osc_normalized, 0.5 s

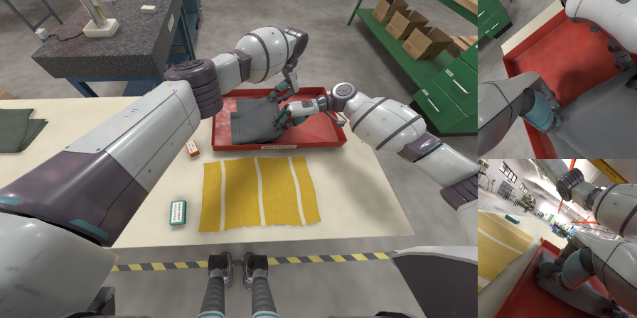R 630 -175 78, -2 51 -86, -4 86 51, 3, tips 22 40 153, 29 63 155, 12 64 156. L 809 -185 64, -2 51 -86, -4 86 51, 2, tips 23 -38 154, 30 -60 154, 9 -61 155. Base. Head 0 62. Camera 176 0 631, 47 0 -88, 0 -100 0

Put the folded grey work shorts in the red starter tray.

[0.006, -0.130, -0.101, 0.048, -0.003, -0.002, 1.00, 0.000, 0.000, 0.000, 0.001, -0.007, 0.001, 0.000, 0.000, 0.000, 0.009, -0.125, -0.102, 0.040, -0.009, 0.004, 1.00, 0.000, 0.000, 0.000, 0.000, 0.000, 0.000, 0.000, 0.000, 0.000, 0.000, 0.000, 0.000, 0.000, 0.000]
